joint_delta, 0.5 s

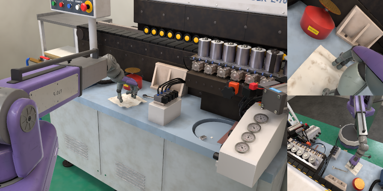R joints -70 80 239 -30 -52 51, 380 745 53, 3 2 -100, 85 53 3, 56, tips 15 12 122, 24 83 123, 7 83 123, -8 31 79, -18 32 70. Torso joints 491. Camera 297 -590 669, 11 90 -41, 99 -11 2

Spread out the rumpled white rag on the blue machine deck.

R504498507515494488501t500500500i500500500m500500500r500500499l500500501
